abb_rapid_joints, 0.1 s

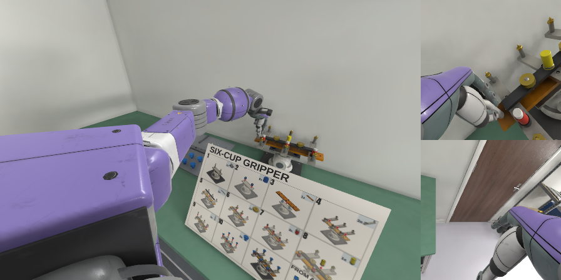R joints 45 110 21 99 103 -92 23, 379 -439 475, 0 0 -100, 98 -18 0, 96, tips 15 -12 123, 21 106 124, 4 106 125, -13 107 122. L joints 110 59 -81 52 74 -52 17, 642 536 172, 5 2 -100, -93 -35 -5, 4, tips 15 -38 123, 23 -57 125, 6 -56 124, -10 -43 56. Torso joints 431. Base. Head 63 32. Camera 126 79 516, 39 76 -52, 89 -45 0
T_ROB_R: MoveAbsJ [45.4,109.9,20.9,98.5,103.3,-91.5,23.1], vmax, fine, tool0;
T_ROB_R: g_MoveTo 96.0;
T_ROB_R: Set_thumb [15.0,-12.0,123.1];
T_ROB_R: Set_index [21.1,105.7,124.2];
T_ROB_R: Set_middle [4.0,106.2,125.3];
T_ROB_R: Set_ring [-12.5,106.7,121.6];
T_ROB_L: MoveAbsJ [109.8,59.1,-81.4,52.2,74.4,-52.0,17.1], vmax, fine, tool0;
T_ROB_L: g_MoveTo 3.6;
T_ROB_L: Set_thumb [15.2,-37.9,123.5];
T_ROB_L: Set_index [23.3,-56.8,124.6];
T_ROB_L: Set_middle [5.7,-56.0,124.3];
T_ROB_L: Set_ring [-10.0,-42.9,55.9];
Set_torso [431.0];
Set_base [0.0,0.0,0.0];
Set_head [63.1,31.5];

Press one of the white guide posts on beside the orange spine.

T_ROB_R: MoveAbsJ [45.4,110.1,21.0,98.5,103.4,-91.5,23.1], vmax, fine, tool0;
T_ROB_R: Set_thumb [14.9,-11.9,123.1];
T_ROB_L: MoveAbsJ [109.9,59.0,-81.3,52.0,74.6,-52.5,16.8], vmax, fine, tool0;
T_ROB_L: g_MoveTo 0.0;
T_ROB_L: Set_thumb [18.0,-64.6,111.4];
T_ROB_L: Set_index [20.5,-43.0,118.7];
T_ROB_L: Set_middle [5.2,-42.1,117.2];
T_ROB_L: Set_ring [-10.0,-43.0,55.8];
Set_base [0.1,0.0,0.0];
Set_head [63.0,31.5];
